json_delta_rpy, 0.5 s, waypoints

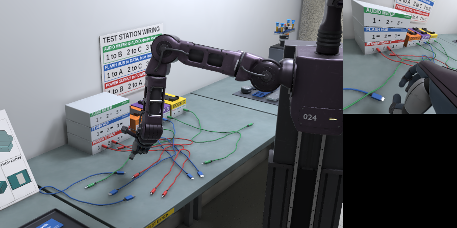R 25 -609 930, 5 -43 -90, -99 -13 1, 8, tips 15 25 91, 15 54 92, 6 36 62, -8 33 55, -18 33 50. Base. Camera 1336 -141 1642, -90 -22 -37, -24 97 1

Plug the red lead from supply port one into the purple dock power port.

{"arm": {"position": {"x": -4.3, "y": 4.4, "z": -1.4}, "rotation": {"roll": -0.2, "pitch": -0.1, "yaw": 9.2}, "grip": 0.10, "thumb": {"thumb_x": -0.1, "thumb_y": -0.1, "thumb_z": 0.0}, "index": {"index_x": 0.0, "index_y": -0.1, "index_z": 0.0}, "middle": {"middle_x": 0.0, "middle_y": 0.0, "middle_z": 0.1}, "little": {"little_x": 0.2, "little_y": 0.0, "little_z": 0.1}}}
